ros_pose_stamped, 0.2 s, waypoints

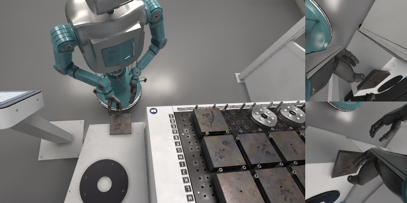R 384 -174 87, 78 -44 -43, 5 74 -67, 40, tips 15 19 124, 21 74 125, 5 74 126. L 326 -15 13, 74 -67 0, 0 0 100, 38, tips 15 -20 125, 21 -73 125, 4 -73 125. Base. Camera 764 -214 1217, -28 26 -92, 49 87 10
right_pose: {position: {x: 0.3843, y: -0.1736, z: 0.0874}, orientation: {x: -0.138, y: 0.836, z: -0.334, w: 0.414}}
right_gripper: {position: 0.0399}
right_thumb: {thumb_x: 0.0151, thumb_y: 0.0195, thumb_z: 0.1242}
right_index: {index_x: 0.0211, index_y: 0.0744, index_z: 0.1251}
right_middle: {middle_x: 0.0045, middle_y: 0.0743, middle_z: 0.1257}
left_pose: {position: {x: 0.3259, y: -0.0150, z: 0.0130}, orientation: {x: 0.646, y: 0.288, z: 0.288, w: 0.646}}
left_gripper: {position: 0.0380}
left_thumb: {thumb_x: 0.0154, thumb_y: -0.0204, thumb_z: 0.1249}
left_index: {index_x: 0.0212, index_y: -0.0734, index_z: 0.1253}
left_middle: {middle_x: 0.0044, middle_y: -0.0733, middle_z: 0.1252}
base: {forward: 0.0000, left: 0.0000, turn_left: 0.000}

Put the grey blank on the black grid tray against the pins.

right_pose: {position: {x: 0.3640, y: -0.1708, z: 0.0879}, orientation: {x: -0.197, y: 0.796, z: -0.374, w: 0.433}}
right_gripper: {position: 0.0401}
right_thumb: {thumb_x: 0.0153, thumb_y: 0.0191, thumb_z: 0.1242}
right_index: {index_x: 0.0211, index_y: 0.0745, index_z: 0.1249}
right_middle: {middle_x: 0.0045, middle_y: 0.0742, middle_z: 0.1258}
left_pose: {position: {x: 0.3258, y: -0.0150, z: 0.0132}, orientation: {x: 0.646, y: 0.288, z: 0.288, w: 0.646}}
left_gripper: {position: 0.0382}
left_thumb: {thumb_x: 0.0155, thumb_y: -0.0201, thumb_z: 0.1249}
left_index: {index_x: 0.0212, index_y: -0.0734, index_z: 0.1258}
left_middle: {middle_x: 0.0044, middle_y: -0.0732, middle_z: 0.1258}
base: {forward: 0.0000, left: 0.0002, turn_left: 0.000}
